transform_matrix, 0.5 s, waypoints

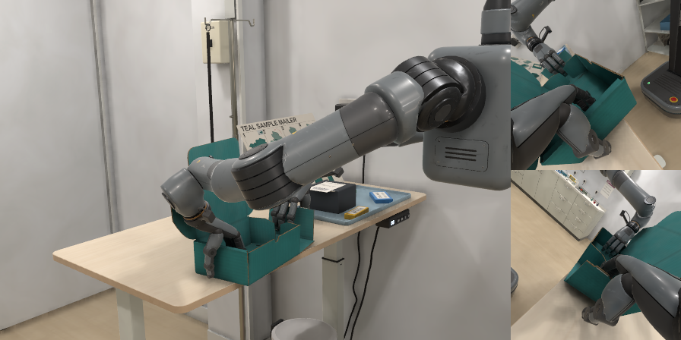R 572 -21 921, -3 15 -99, -17 97 15, 52, tips 17 13 124, 27 81 125, 6 81 125, -16 81 121. L 534 270 904, -1 5 -100, 1 100 5, 63, tips 17 -7 123, 27 -87 125, 6 -87 124, -16 -86 121. Base. Camera -394 1074 1392, 70 -69 -21, -71 -71 -3
right matrix: -0.985 -0.171 -0.031 0.572 -0.174 0.974 0.149 -0.021 0.005 0.152 -0.988 0.921; gripper: 0.052; thumb: 0.017 0.013 0.124; index: 0.027 0.081 0.125; middle: 0.006 0.081 0.125; ring: -0.016 0.081 0.121
left matrix: -1.000 0.014 -0.013 0.534 0.014 0.998 0.053 0.270 0.014 0.053 -0.998 0.904; gripper: 0.063; thumb: 0.017 -0.007 0.123; index: 0.027 -0.087 0.125; middle: 0.006 -0.087 0.124; ring: -0.016 -0.086 0.121
base: 0.000 0.000 0.000

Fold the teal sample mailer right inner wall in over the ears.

right matrix: -0.985 -0.171 -0.034 0.575 -0.174 0.974 0.147 -0.020 0.008 0.151 -0.989 0.919; gripper: 0.029; thumb: 0.021 0.038 0.123; index: 0.028 0.093 0.125; middle: 0.006 0.067 0.125; ring: -0.017 0.100 0.120
left matrix: -1.000 0.017 -0.027 0.532 0.014 0.995 0.098 0.274 0.028 0.097 -0.995 0.885; gripper: 0.066; index: 0.026 -0.080 0.125; middle: 0.006 -0.099 0.125
